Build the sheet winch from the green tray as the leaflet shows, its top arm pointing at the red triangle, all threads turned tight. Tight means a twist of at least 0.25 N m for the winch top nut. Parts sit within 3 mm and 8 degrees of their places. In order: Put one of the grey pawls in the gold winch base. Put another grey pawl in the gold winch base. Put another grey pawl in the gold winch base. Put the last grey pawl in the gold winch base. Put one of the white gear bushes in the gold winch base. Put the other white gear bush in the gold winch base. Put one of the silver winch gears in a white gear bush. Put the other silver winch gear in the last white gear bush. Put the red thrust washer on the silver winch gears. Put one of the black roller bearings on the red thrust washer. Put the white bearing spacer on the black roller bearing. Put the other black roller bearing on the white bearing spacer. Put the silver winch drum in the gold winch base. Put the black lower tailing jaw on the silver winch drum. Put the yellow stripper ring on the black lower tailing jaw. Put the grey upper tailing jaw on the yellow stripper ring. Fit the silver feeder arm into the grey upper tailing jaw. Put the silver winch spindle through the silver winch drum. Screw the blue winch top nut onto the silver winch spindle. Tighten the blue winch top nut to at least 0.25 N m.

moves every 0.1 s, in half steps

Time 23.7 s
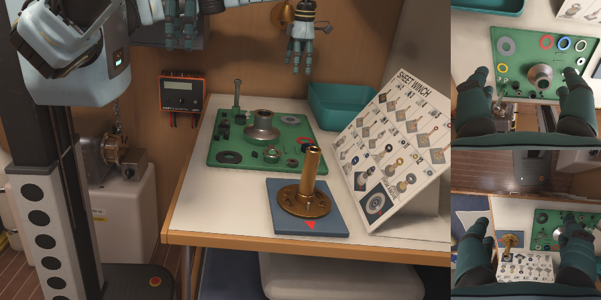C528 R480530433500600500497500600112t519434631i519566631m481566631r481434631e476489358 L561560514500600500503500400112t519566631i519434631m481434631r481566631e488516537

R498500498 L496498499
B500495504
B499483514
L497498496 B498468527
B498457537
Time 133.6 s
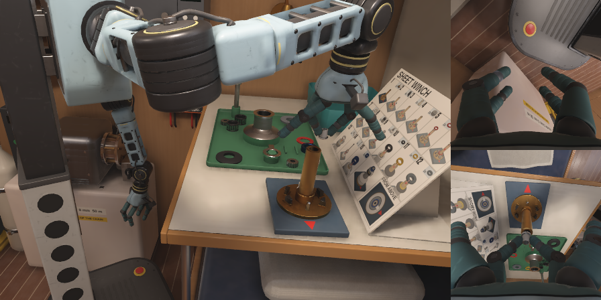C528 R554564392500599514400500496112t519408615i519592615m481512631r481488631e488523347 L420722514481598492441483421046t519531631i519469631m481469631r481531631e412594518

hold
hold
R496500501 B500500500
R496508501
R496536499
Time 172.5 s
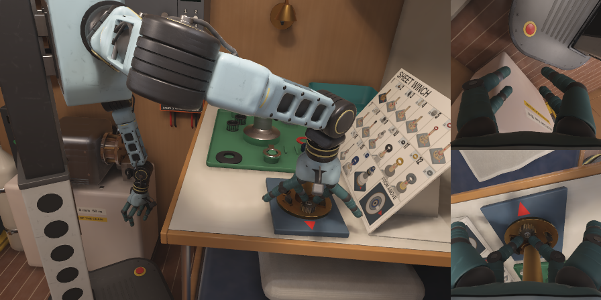C528 R552603392506599515403502523112t519408615i519592615m481512631r481488631e487522347 L421722514481598492441483421046t519531631i519469631m481469631r481531631e413594516

hold
Rm500501500
hold
hold
R498486500t500513509i500480513m500514501r500487501
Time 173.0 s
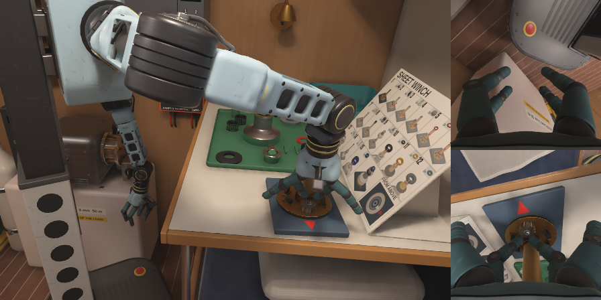C528 R552602392506599515403503524112t519408615i519592615m481512631r481488631e487522346 L421722514482598492441483421046t519531631i519469631m481469631r481531631e413594516

R498468500498498500500t500538516i500462516m500526500r500474500
R498430502494490501500m500524500
R499394506488482502500t500526508i500475507
R502364514482474503500t500516502i500483502
R505350521478468501500t500513501i500486501
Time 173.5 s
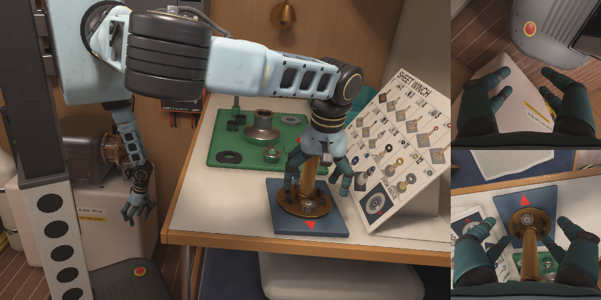C528 R552590392505599512402503518095t519445631i519556631m481536631r481464632e486520346 L421722514481598492441483421046t519531631i519469631m481469631r481531631e413594516

R508348537476462502500t500511500i500488500
R510356553474458500500t500510500i500488500
R513386573474460500500t500503499i500493500m500493499r500508499
R518418588475462498500t500516498i500474497m500473494r500527494e603558587
R520452604475462498500t500504500i500493500m500494500r500506500e598532594
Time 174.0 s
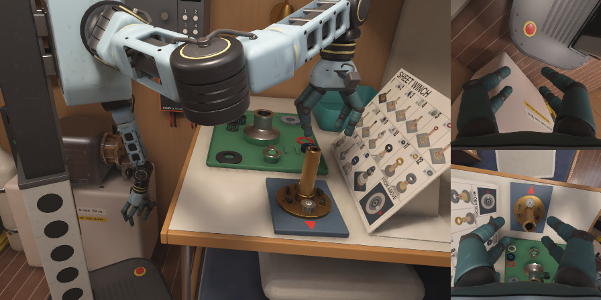C528 R555562403504600495401503488060t519461631i519537631m481531630r481469630e500530355 L421722514481598492441483421046t519531631i519469631m481469631r481531631e413594516

R523488622471458494500t500501500i500501500m500507501r500493501e591514603
R525520636468452491500r500484502e582502611
R526546644468448487500e572492610
R524562644469446485500e560482610
R524570640469446481500t500499500e550486612
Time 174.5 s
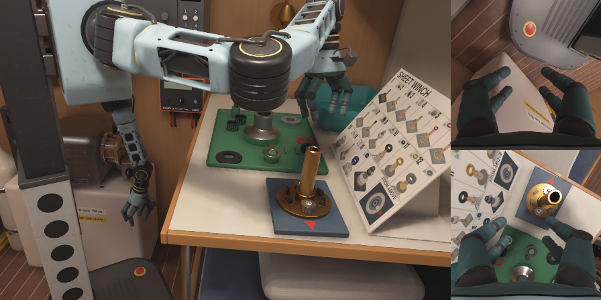C528 R561566429513596477410502457059t519463631i519537631m481537631r481463631e517531377 L421722514481598492441483421046t519531631i519469631m481469631r481531631e413594515

R524574638470446478500
R524578638474446478500 L498498500
R522580638476448477500
R520582639478450477500
R520582639482452474500
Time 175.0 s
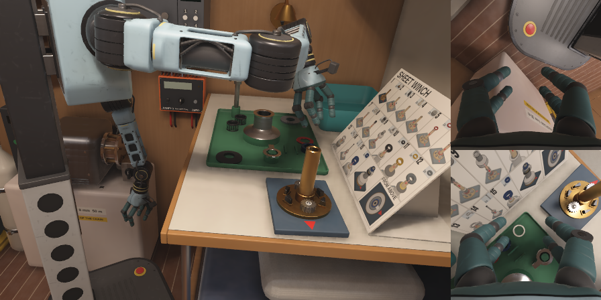C528 R567581456537587467431502427060t519462631i519538631m481538631r481462631e523533401 L421722514482598492441483421046t519531631i519469631m481469631r481531631e413594515

R520582639484454476500
R519580637486456476500
R517580633489460479500
R515574623493466481500
R511560597496474486500
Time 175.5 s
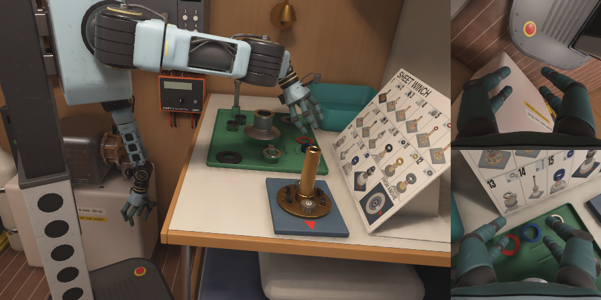C528 R572597483557577471454501411060t519462631i519538631m481538631r481462631e520539426 L421722514482598492441483421046t519531631i519469631m481469631r481531631e413594515

R507544570498482490500
R504528540
R501518520501494496500
hold
R498504502
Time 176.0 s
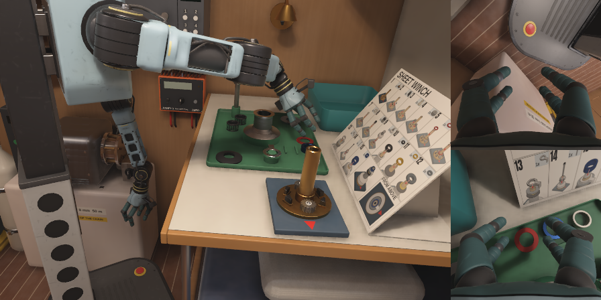C528 R574602493563574475462502408060t519462631i519538631m481538631r481462631e516542436 L421722514482598492441483421046t519531631i519469631m481469631r481531631e413594515

hold
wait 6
R499500496
hold
hold
hold
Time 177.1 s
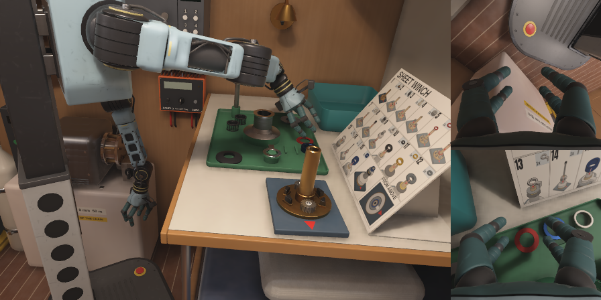C528 R574603493563574476462502408060t519462631i519538631m481538631r481462631e516543435 L421722514482598492441483421046t519531631i519469631m481469631r481531631e413594515

R498506498498500502500
R497516496496500503500
R497528496496500503500
R498534498
R498530498498500502500
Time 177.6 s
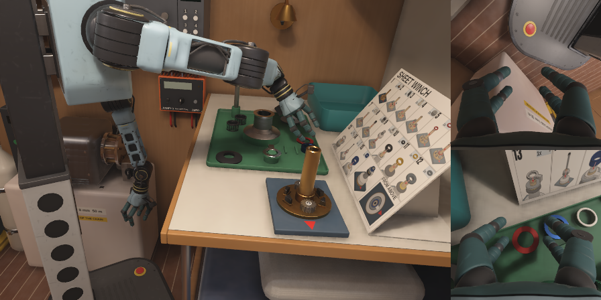C528 R574607493562574474462500408060t519462631i519538631m481538631r481462631e514544437 L421722514482598492441483421046t519531631i519469631m481469631r481531631e413594515

R498522498
R498514498
R498506498
hold
hold
Rm500492500r500508500
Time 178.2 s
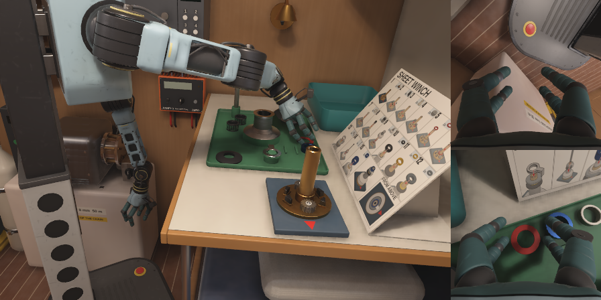C528 R574610492562574474462499408060t519462631i519538631m481538631r481462631e513546438 L421722514482598492441483421046t519531631i519469631m481469631r481531631e413594515

Rm500489501r500511501
Rm500488501r500512501
Rm500488500r500511500
Rm500488500r500512500
Rm500488499r500512499
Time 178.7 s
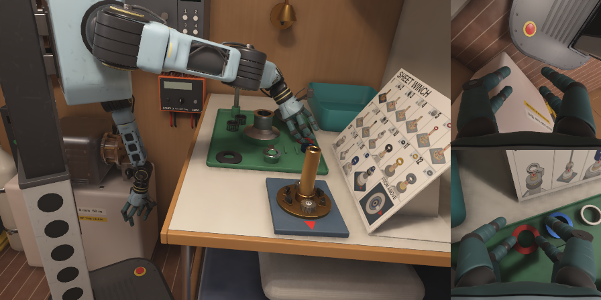C528 R574610493562574474462499408060t519462631i519538631m481524632r481476632e513546438 L421722514482598492441483421046t519531631i519469631m481469631r481531631e413594515

Rm500488499r500512499
Rm500486497r500513498
Rm500486497
hold
Rr500513497
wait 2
R500500498
hold
R500498498
hold
R500496498
hold
R498494498
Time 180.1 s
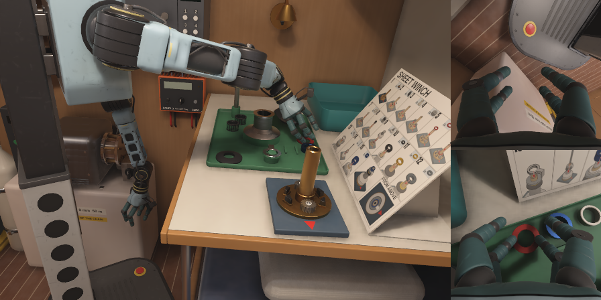C528 R574609493561575474462499408060t519462631i519538631m481523633r481476633e514546438 L421722514482598492441483421046t519531631i519469631m481469631r481531631e413594515

R498492498
R497484496
R497472494
R494446477500492500500
R489420455500484500500
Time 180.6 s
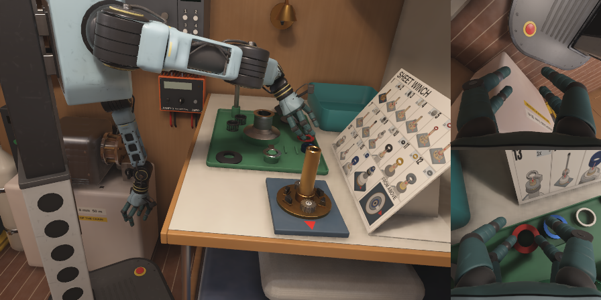C528 R573605492562574475463500407060t519462631i519538631m481523633r481476633e516544436 L421723514482598492441483421046t519531631i519469631m481469631r481531631e413594515

R482408424500474500500
R476408396500466500500
R471418377500460500500
R467428365500456500500
R464438360500452500500
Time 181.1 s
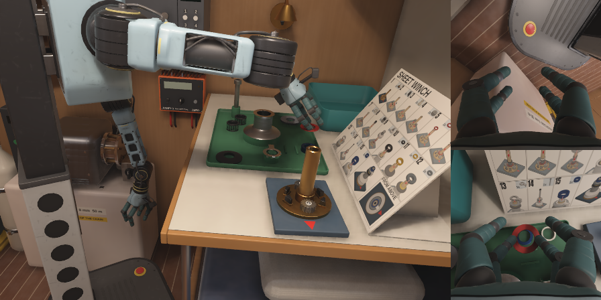C528 R570588473567574491486500401060t519462631i519538631m481523633r481476633e523533403 L421722514481598492441483421046t519531631i519469631m481469631r481531631e413594515

R464444358498448500500
R464448358498446500500
R462450358498444500500
R462452358498444502500
R462452360500446500500
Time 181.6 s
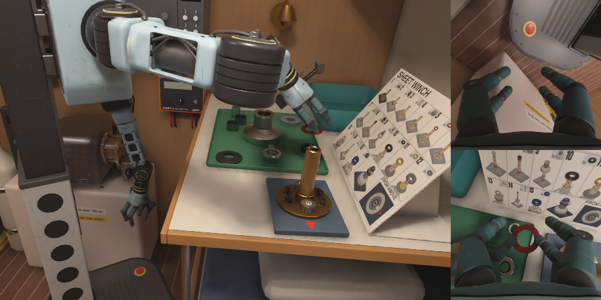C528 R563578445565574515523500403060t519462631i519538631m481523633r481476633e508528363 L421722514481598492441483421046t519531631i519469631m481469631r481531631e413594515

R464452360500448500500
R464454360500452500500
R464458360500456498500e325510418
R467464365502462498500e339514444 Le500500510
R473478391502472498500
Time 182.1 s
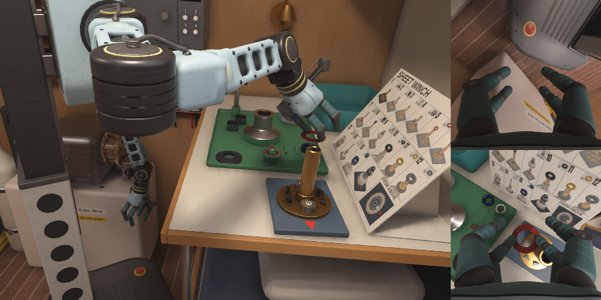C528 R556570417556575535553499415060t519462631i519538631m481523633r481476633e474529341 L421722513482598492441483421046t519531631i519469631m481469631r481531631e413594515

R479492420502480500500
R488500451
R494504473500494500500
R496504488
hold
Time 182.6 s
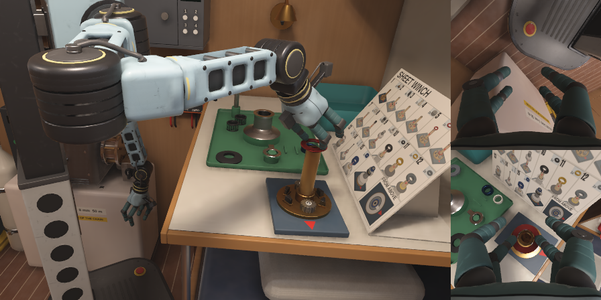C528 R554569406553574541561500421060t519462631i519538631m481523633r481476633e463530339 L421722514482598492441483421046t519531631i519469631m481469631r481531631e413594516

hold
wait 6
R496498503
R497498505
hold
hold
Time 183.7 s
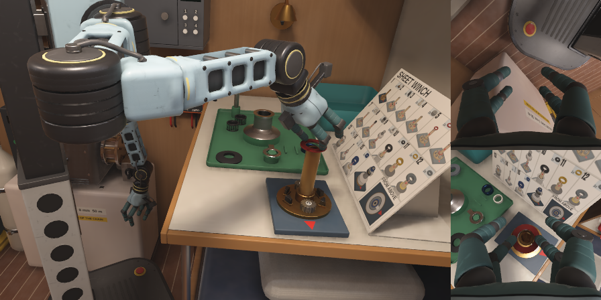C528 R553570407553574541561500421060t519462631i519538631m481523633r481476633e463530339 L421722514482598492441483421046t519531631i519469631m481469631r481531631e413594516

hold
R498498502498500500500
R501498504496500501500
R503500504
hold
R500500502
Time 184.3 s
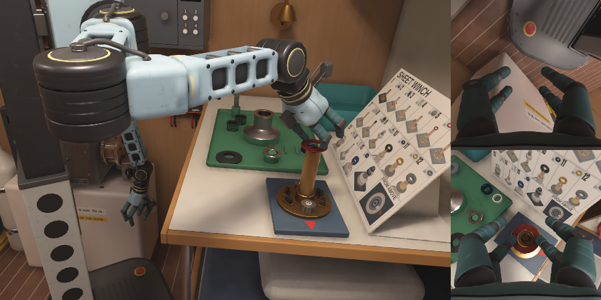C528 R554570407553575540561499421060t519462631i519538631m481523633r481476633e464530339 L421722514482598492441483421046t519531631i519469631m481469631r481531631e413594516

hold
hold
R498500500498500502500
R498504500
R498506500
R498508500
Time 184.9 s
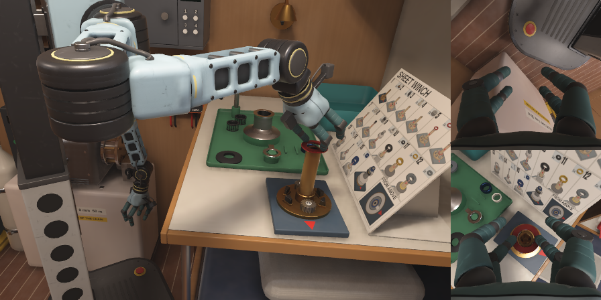C528 R554570407552576539561499421060t519462631i519538631m481523633r481476633e465530339 L421722514482598492441483421046t519531631i519469631m481469631r481531631e413594516

R498508500
R496510501
R496510501
R496512501
R498524500
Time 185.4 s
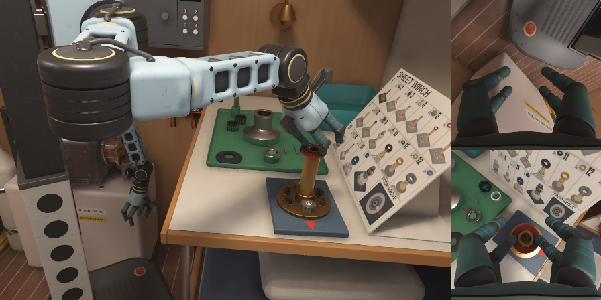C528 R554573407552576539561499421060t519462631i519538631m481523633r481476633e465529339 L421722514482598492441483421046t519531631i519469631m481469631r481531631e413594516

R498540500
R496558501
R496570503e508504501
R496578503
R496580503
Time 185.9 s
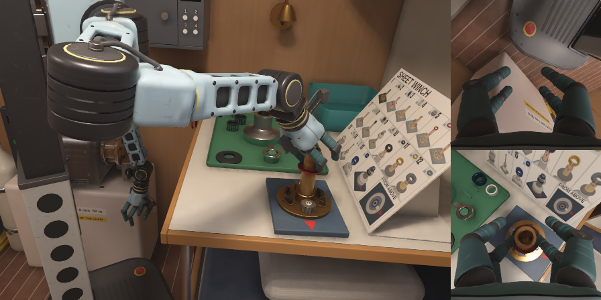C528 R554585407552576539561499421060t519462631i519538631m481523633r481476633e466529339 L421722514482598492441483421046t519531631i519469631m481469631r481531631e413594517

R496578501
R496572501
R496554501
R496534501
R496518501
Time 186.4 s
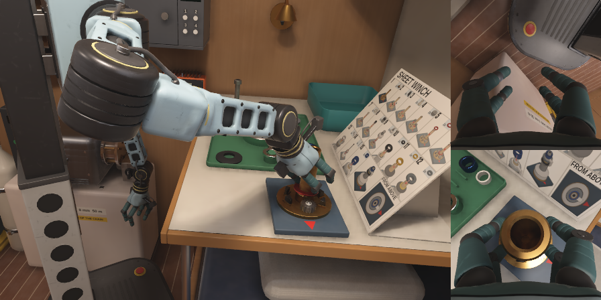C528 R554598407552576539561499421060t519462631i519538631m481523633r481476633e470529340 L421722514482598492441483421046t519531631i519469631m481469631r481531631e413594517

hold
hold
hold
Rm500490498r500510498
Rm500497499r500503499
Rt500499500i500501500m500501500r500499500
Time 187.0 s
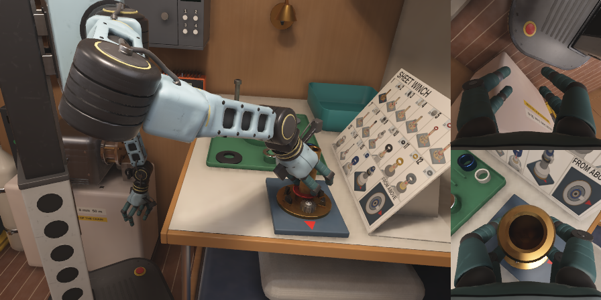C528 R554599407552576539561499421060t519462631i519538631m481523633r481476633e471529340 L421722514482598492441483421046t519531631i519469631m481469631r481531631e413594517

R498496502m500502500r500498500
R498486502t500503500i500497500
R498468502t500505500i500495500
R496432503t500505500m500505499r500494499e477502495
R495396505m500511498r500490498e469504495
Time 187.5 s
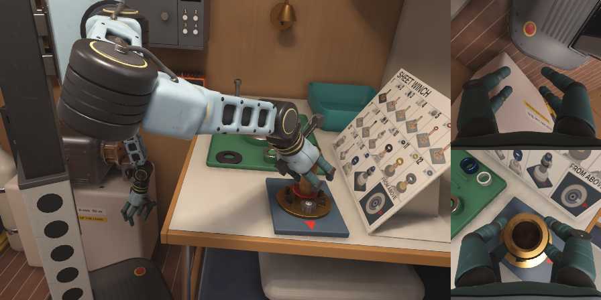C528 R554595407552576539561499421053t519465631i519535631m481525633r481474633e469529340 L421722514481598492441483421046t519531631i519469631m481469631r481531631e413594517

R493368509m500509498r500492498e473504494
R491354518e483504497
R485352531m500502499r500499499e502502500
R480354544e521502503
R472368565m500499500
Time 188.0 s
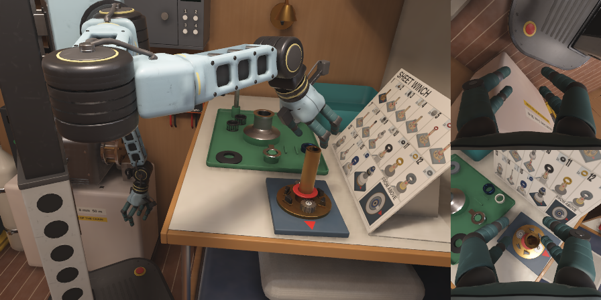C528 R553567411552576539561499421051t519467631i519534631m481534631r481466631e467530339 L421722514482598492441483421046t519531631i519469631m481469631r481531631e413594516

R465386586500498500500
R456420610500494500500
R449454627500490500500
R446492636502488500500
R445520640502486500500
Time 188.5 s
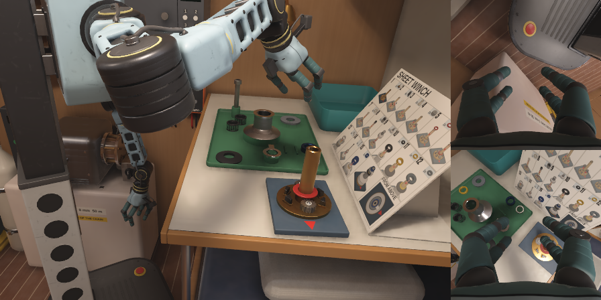C528 R545552432550576540564499423051t519467631i519534631m481533631r481467631e483527344 L421722514481598492441483421046t519531631i519469631m481469631r481531631e413594516

R445538640502484500500
R445546638502482500500
R445550638502482500500
R445552638502480500500e605500599
R442552637502480500500e598502610
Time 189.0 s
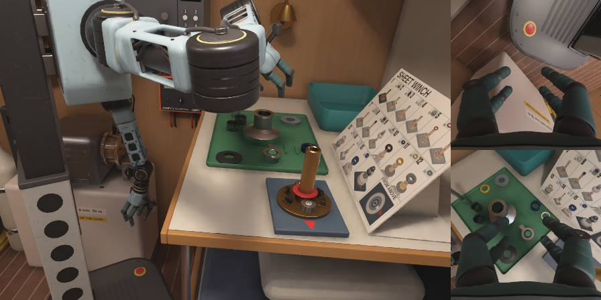C528 R534561460545576546572499431051t519467631i519534631m481533631r481467631e504526359 L421722514481598492441483421046t519531631i519469631m481469631r481531631e413594516

R444552636502480500500e590506622
R444554636500480500500e579514629
R446558634500480500500e566520635
R446564632500482500500e552526636
R447570628502482500500
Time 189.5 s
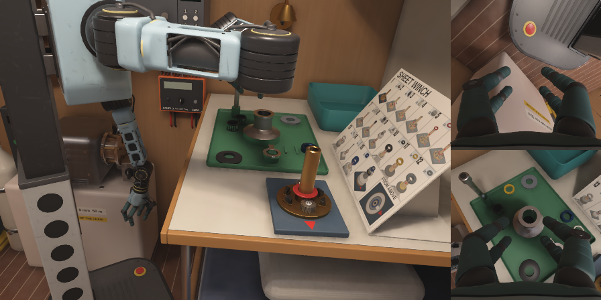C528 R524572488539577552581499441051t519467631i519534631m481533631r481467631e520529385 L421722514482598492441483421046t519531631i519469631m481469631r481531631e413594516

R450580621502482500500
R455592612502484500500
R462606595502486500500
R469612574502488500500
R479598548502490500500
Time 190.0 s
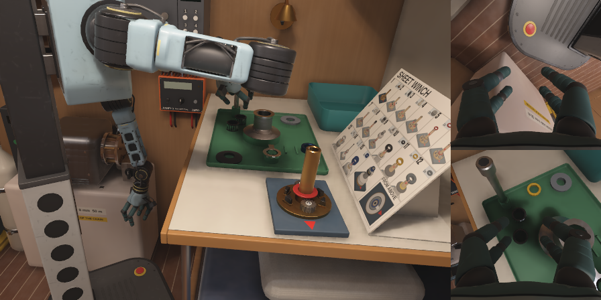C528 R515591510533576556586500449051t519467631i519534631m481533631r481467631e523539408 L421722514482598492441483421046t519531631i519469631m481469631r481531631e413594516

R488574524
R495548509500496500500
R498530502
R500516500500498500500
hold
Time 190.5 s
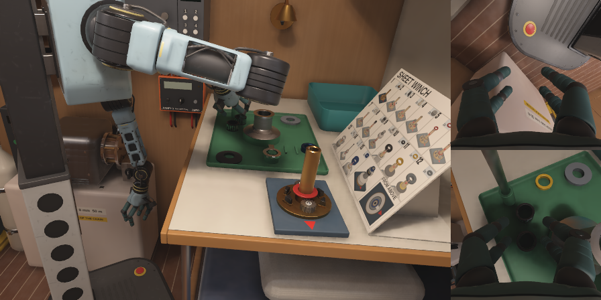C528 R514601513531576557588500452051t519467631i519534631m481533631r481467631e522544412 L421722514482598492441483421046t519531631i519469631m481469631r481531631e413594516

hold
hold
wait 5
R499498496
hold
hold
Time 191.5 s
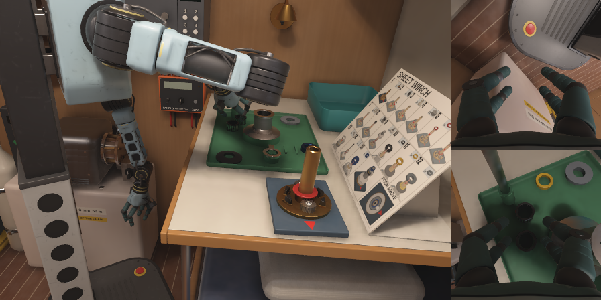C528 R514602513531576557588500452051t519467631i519534631m481533631r481467631e522544411 L421722514482598492441483421046t519531631i519469631m481469631r481531631e413594516

hold
hold
R500508498
R500516498
R499526496
R498530498
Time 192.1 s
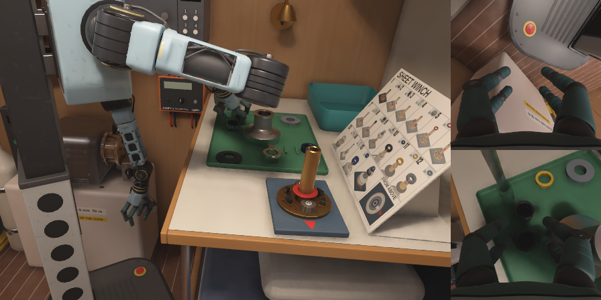C528 R514604513531576557588500452051t519467631i519534631m481533631r481467631e521545411 L421722514482598492441483421046t519531631i519469631m481469631r481531631e413594516

R498528498
R498520498
R498510498
hold
R498502498
